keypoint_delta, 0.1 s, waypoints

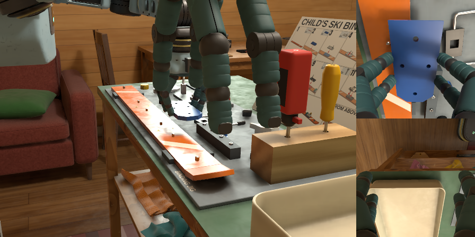R 23 74 310, 0 100 0, -34 0 94, 112, tips 19 -66 131, 19 66 131, -19 66 131, -19 -66 131. L 10 252 888, 0 100 0, 94 0 34, 53, tips 19 34 130, 19 -35 131, -19 -35 131, -19 34 131. Base. Camera 1140, 0 30 95, 100 0 0

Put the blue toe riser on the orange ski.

R500500499500500501500500501r500500500 L499507498487499496514499508t500480495i500534489m500534489r500466489 B500500500
